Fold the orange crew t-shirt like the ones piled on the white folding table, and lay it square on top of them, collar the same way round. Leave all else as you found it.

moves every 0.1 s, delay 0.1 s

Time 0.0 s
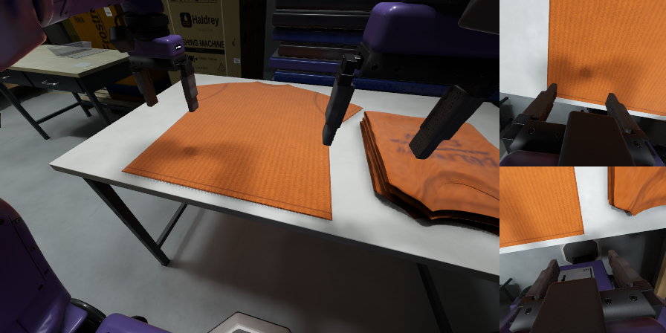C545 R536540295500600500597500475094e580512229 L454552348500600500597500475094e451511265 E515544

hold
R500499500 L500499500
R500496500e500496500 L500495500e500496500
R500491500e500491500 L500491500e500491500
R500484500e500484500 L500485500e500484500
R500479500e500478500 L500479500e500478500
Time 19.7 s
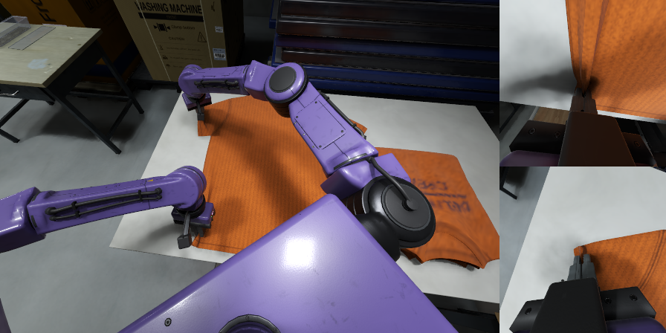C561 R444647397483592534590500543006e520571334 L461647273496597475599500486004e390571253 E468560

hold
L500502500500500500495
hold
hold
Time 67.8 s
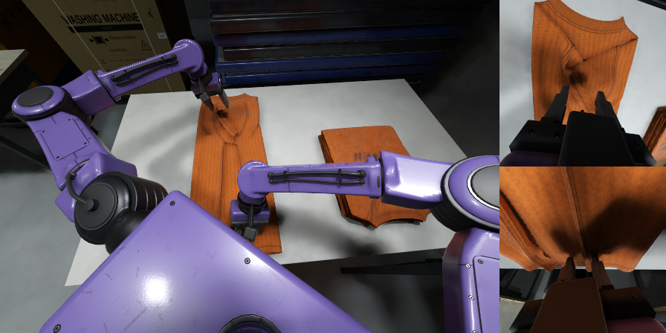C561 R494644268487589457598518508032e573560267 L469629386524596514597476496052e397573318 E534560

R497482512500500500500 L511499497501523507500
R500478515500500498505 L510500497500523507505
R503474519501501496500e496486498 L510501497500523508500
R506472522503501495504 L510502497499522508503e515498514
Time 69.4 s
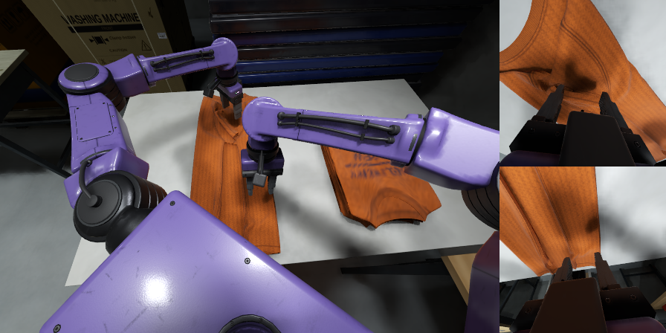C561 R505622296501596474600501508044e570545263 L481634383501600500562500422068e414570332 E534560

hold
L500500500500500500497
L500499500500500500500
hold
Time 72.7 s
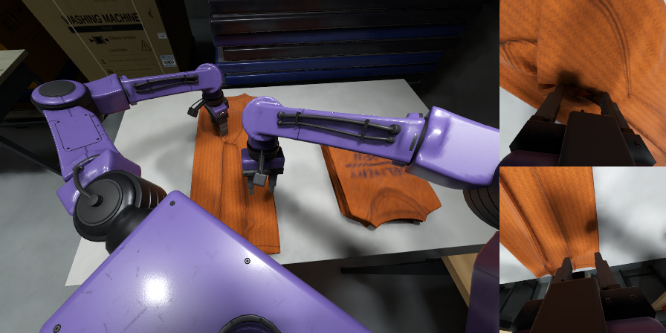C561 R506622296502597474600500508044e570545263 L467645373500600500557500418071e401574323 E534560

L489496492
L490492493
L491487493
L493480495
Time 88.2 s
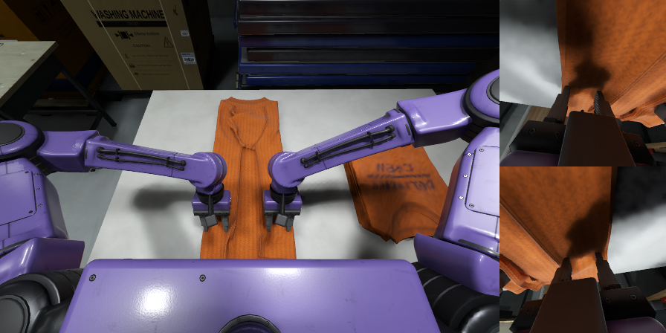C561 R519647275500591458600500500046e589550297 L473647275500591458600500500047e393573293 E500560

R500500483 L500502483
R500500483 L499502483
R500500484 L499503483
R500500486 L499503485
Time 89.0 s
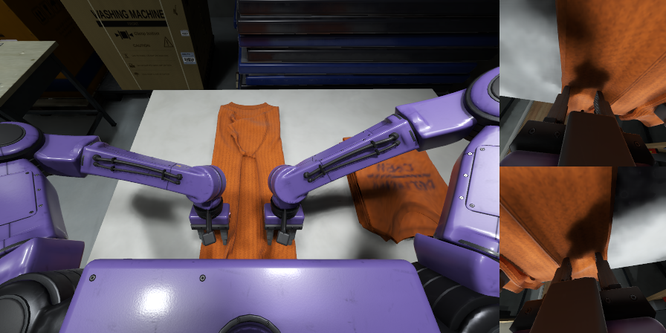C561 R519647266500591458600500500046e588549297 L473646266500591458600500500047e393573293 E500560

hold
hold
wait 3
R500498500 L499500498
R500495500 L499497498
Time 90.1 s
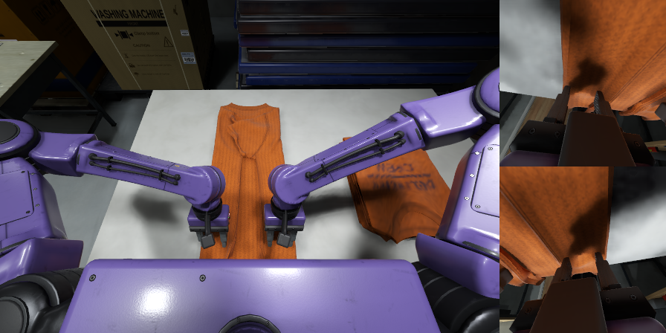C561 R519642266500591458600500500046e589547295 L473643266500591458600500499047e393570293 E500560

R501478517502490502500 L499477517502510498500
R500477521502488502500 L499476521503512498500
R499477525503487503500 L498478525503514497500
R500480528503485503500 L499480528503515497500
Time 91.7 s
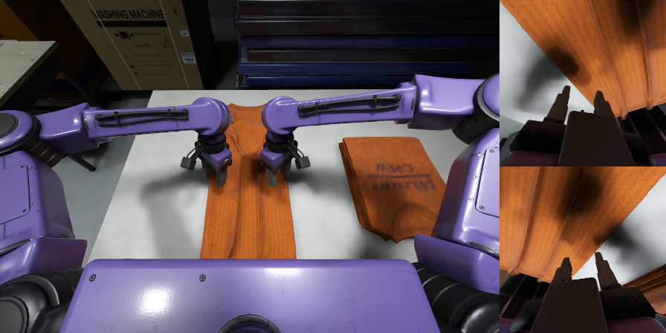C561 R520632313509597477572510569046e589552297 L471632313491597478571491431047e398570296 E500560

R504501557506478505500e495516507 L499501559505522495500e513512509
R504501558506479505500e493516508 L499501560505522495500e514513509
R504501559506479505500e492516508 L499501560505521496500e516514509
R504501559505480504500e490518509 L499501560506520496500e516514510
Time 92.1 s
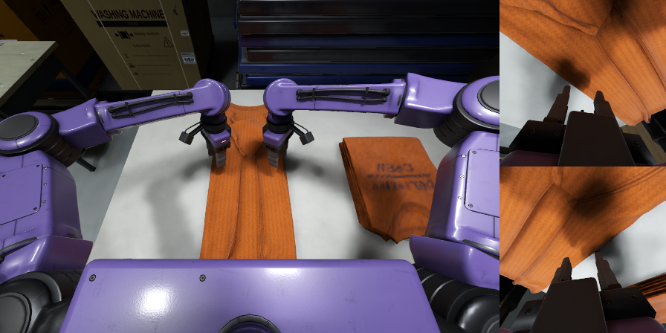C561 R521632331508598485553509585046e587557300 L471632332492598484552491415047e402574299 E500560

R504501559505480504500 L499501560506520496500e518514508
R505502558505481504500 L499502560506520495500e521515509
R505502557505481504500 L499502558505519495500e524513510
R505501556505482504500 L499502556505518496500e525511509
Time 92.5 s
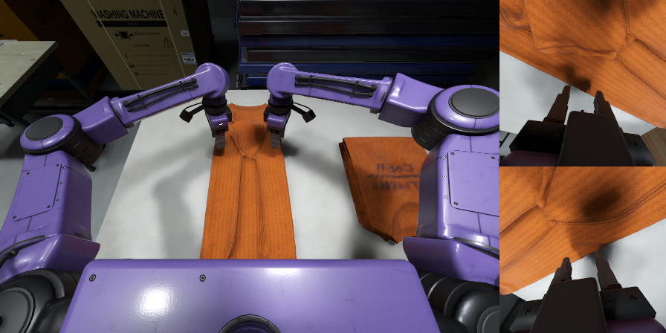C561 R522632348506599490535507593046e584562302 L471633349494599490535493406047e407577302 E500560

R504501553505483504500 L500501554505517496500e528511509
R504500551505484504500 L500500553505516496500
R504500548505485504500 L501500550505515496500
R504500546504486504500 L501501547504514497500
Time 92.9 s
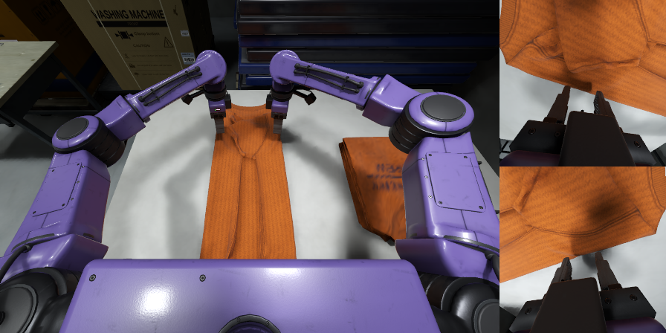C561 R524633364504600495517504599046e578567305 L470633366497600495516496401047e416581304 E500560

R503500543504487503500 L501500543504513497500
R503500537504489503500 L500500537504511498500
R502499526503492502500 L500500526
L500500514503504499500
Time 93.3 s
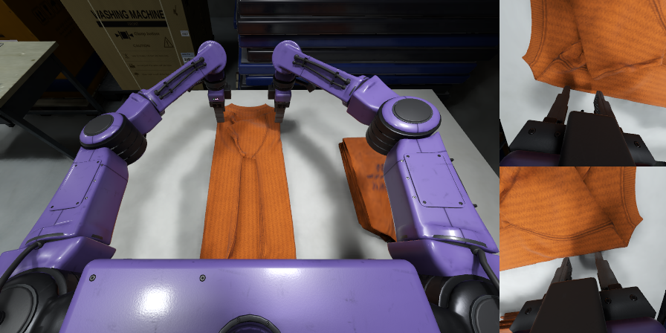C561 R525633378500600499501501600046e568571307 L470634380500600498501498400047e430580307 E500560

hold
R499499501501500500500
hold
hold
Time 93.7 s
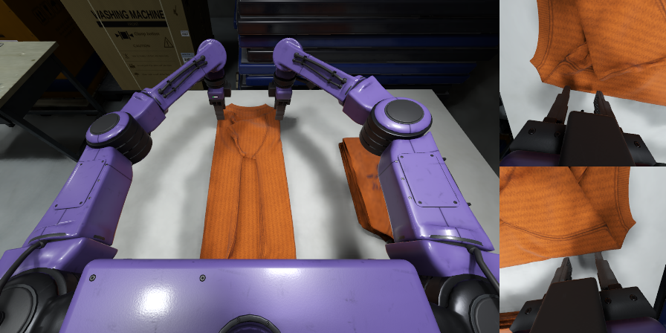C561 R525633380500600499500501600046e567572307 L470634381500600500500500400047e431580307 E500560

R500500500
hold
L499499499
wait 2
R500500500 L500500500
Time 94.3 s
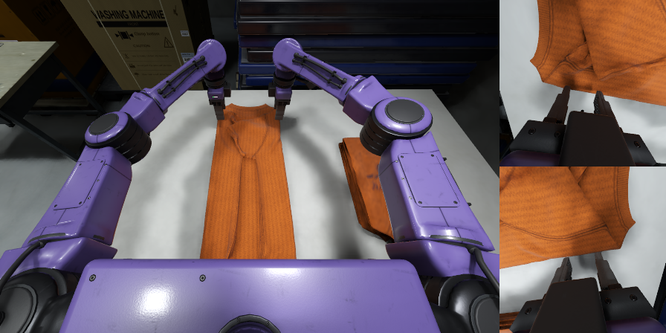C561 R525633380500600500500500600046e567571307 L470634381500600500500500400047e430580307 E500560

hold
hold
hold
B504500500
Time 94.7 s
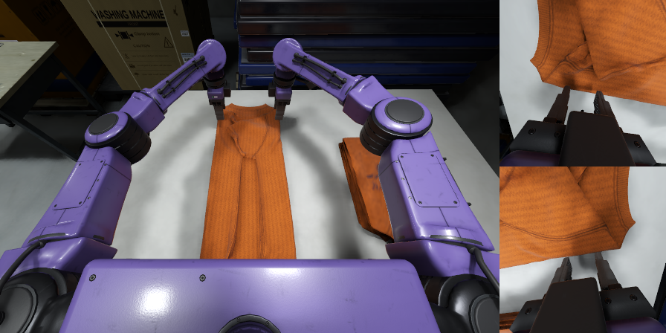C561 R525633380500600500500500600046e567571307 L470634381500600500500500400047e430580307 E500560

B516500500
B530500501
B538500501
B535500500
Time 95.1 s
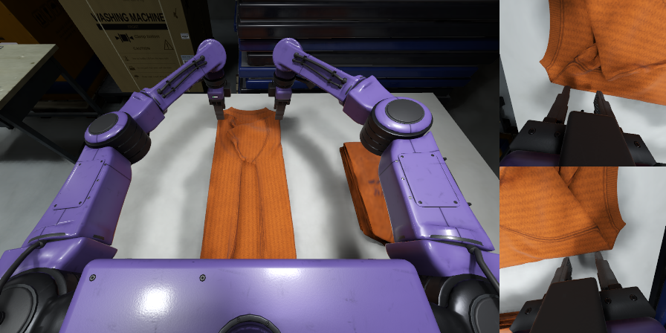C561 R525633380500600500500500600046e567571308 L470634381500600501500501400047e430580308 E500560

B521500500
hold
hold
L499494491501500500500
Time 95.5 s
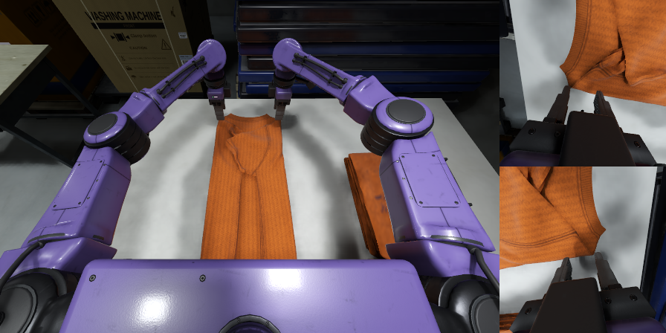C562 R525633378500600499500501600046e568571304 L470634380500600500500500400047e429580304 E500560

hold
hold
hold
hold
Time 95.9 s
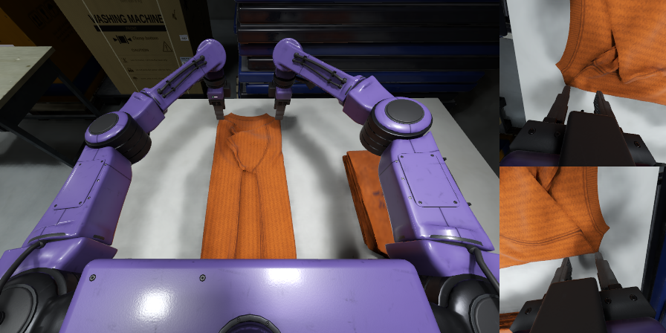C561 R525633380500600500500500600046e567571307 L470634381500600500500500400047e430580307 E500560

hold
hold
hold
hold
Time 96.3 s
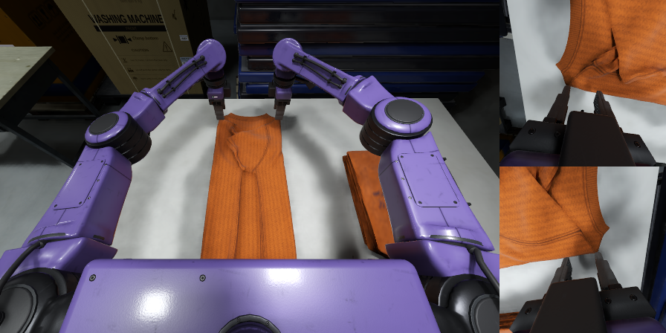C561 R525633380500600500500500600046e567572308 L470633381500600500500500400047e430580308 E500560

R500507503500500500503 L503507504500500500497
R500513503 L505512505500500500507
R500521502500500500495 L506520505500500500514
R501526502 L503525504
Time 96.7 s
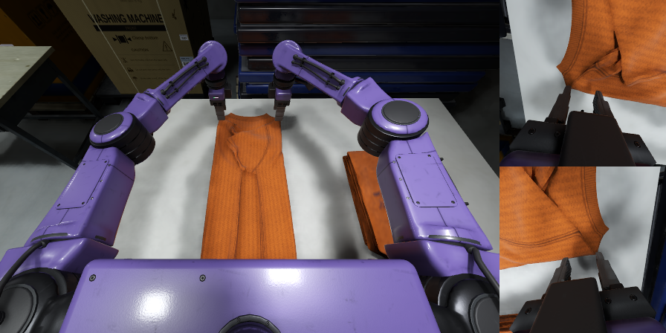C561 R525636381500600500500500600044e565573308 L471637383500600500500500400058e434581308 E500560

R501527501 L501526502501500500486
R500525500 L500523500
R499521500 L500519500
R500518499 L500516499500500500500
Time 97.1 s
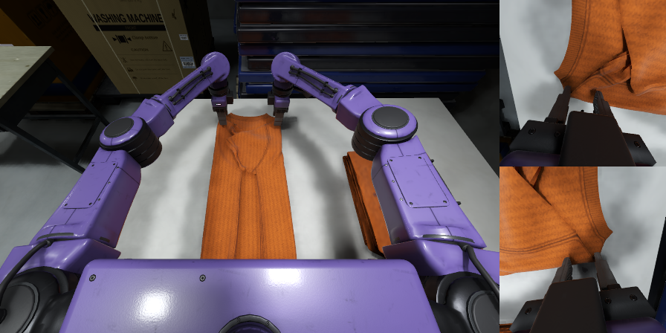C561 R525644381500600499500501600044e564577307 L472644383500600501500501400044e435584307 E500560

R500514500 L500513500
R500511500 L500511500
R500507500 L500507500
R500505500 L500506499
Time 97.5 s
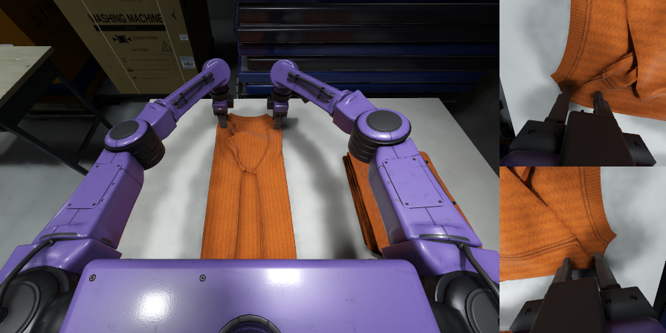C561 R525648381500600499500501600044e563578307 L472648383500600500500500400044e436585307 E500560

hold
hold
hold
R500502499500500500493 L500504499500500500492
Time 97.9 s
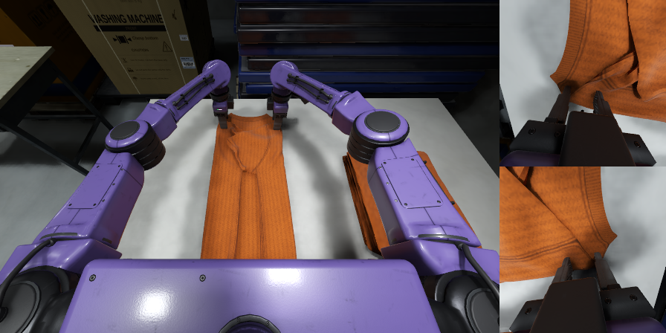C561 R525649381500600500500500600044e563579308 L472648383500600500500500400044e436586307 E500560

R500502497500500500490 L500504497500500500490
R500502496 L500504496
R500502497500500500493 L500504496500500500492
R500502497 L500504496
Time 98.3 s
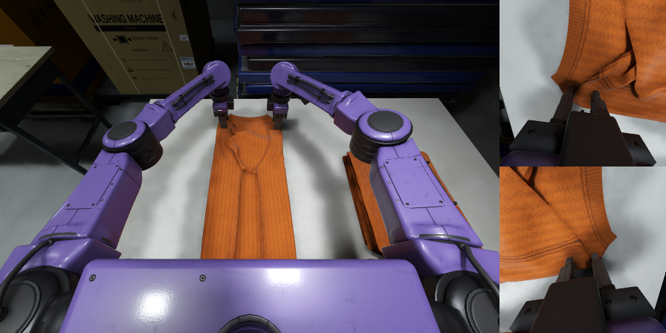C561 R525649380500600500500500600028e564579308 L472648382500600501500501400027e435586307 E500560

R500502497500500500496 L499504496499500500497
R500502497 L499504496
R500503496500500500494 L499504496499500500493
R500503496 L500503496e494506498
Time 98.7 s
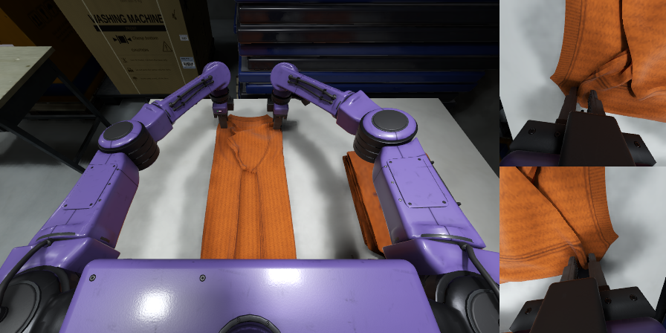C561 R525649379500600500500500600018e566578308 L472648381500600500500500400017e432586307 E500560

R500503496500500500495 L500503496500500500496e494507499
R500502496e506503499 L500503496e493505499
R500503496499500500495 L500504496500500500495
R500503496 L499504496
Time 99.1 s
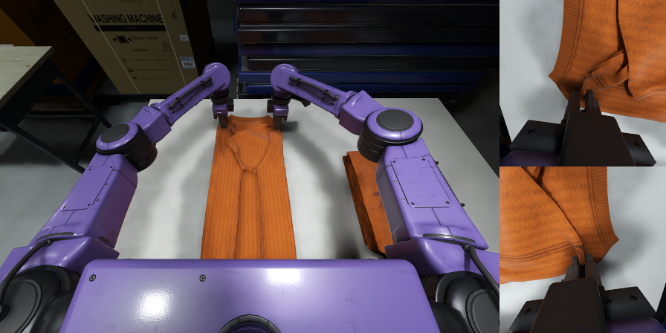C561 R525649378500600500500500600009e568578307 L472648380500600501500501400009e430587307 E500560

R500503496 L500504496
hold
hold
hold
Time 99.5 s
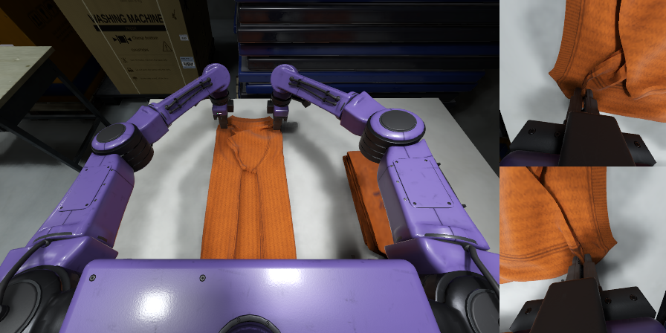C561 R525649377500600500500500600009e569578307 L472648379500600501500501400009e429587307 E500560

R500503500500501500497 L499504499499500500497
L499504499499500500504
R500502500 L499504499499500500514
L499504500500500500503
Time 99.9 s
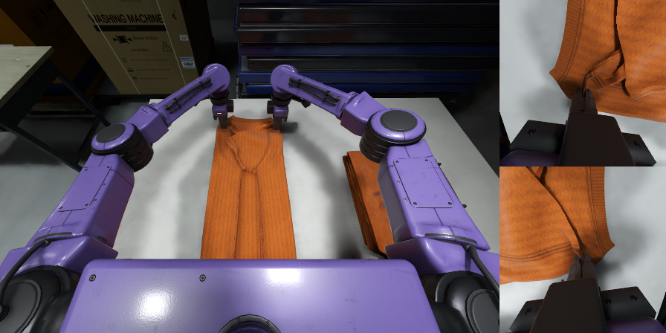C561 R525649377500600500500500600006e569578307 L472648379500600501499501400017e429587307 E500560

hold
hold
R500503500500500500508
R501503501500500500490
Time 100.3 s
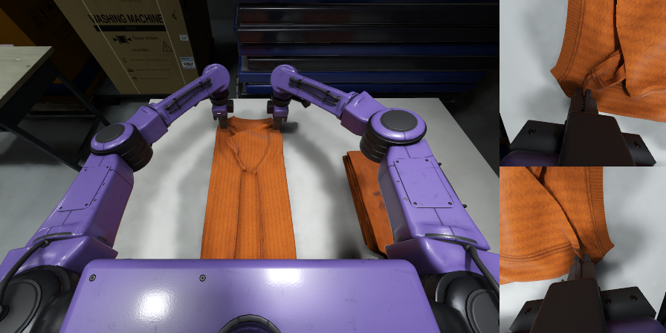C561 R525648377500600500501500600006e569578307 L472648378500600501499501400006e428587307 E500560

hold
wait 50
R500500500 L499502500
R500498499 L499499499
R500495497501500500500 L499497497501499500500
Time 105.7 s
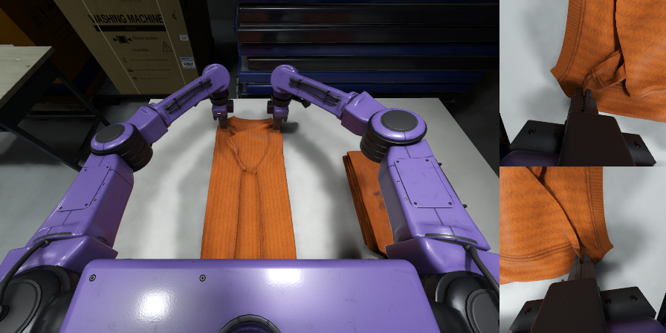C561 R525648377500600500500500600005e569578307 L472648378500600501499501400006e428587307 E500560

R500492494503500500500 L499493494503499500500
R500485489505500500500 L500487489505500500495
R500479484507500500500 L499479483507500500500
R500472477509500500500 L499472477509500500500e461491492
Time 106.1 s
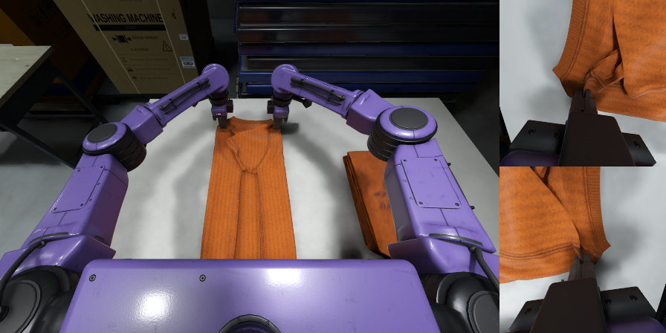C561 R525646374500600504500496600005e576574305 L472646376500600504500504400003e421585305 E500560

R500467472510500500500e539475487 L499467472510500500500e457488489
R499463467511500500500e539474484 L499463468511500500500e458487487
R499460465512500500500e537474482 L499459466512500500500e460484486
R499457463512500500500e534472480 L500456463512500500500e464481485
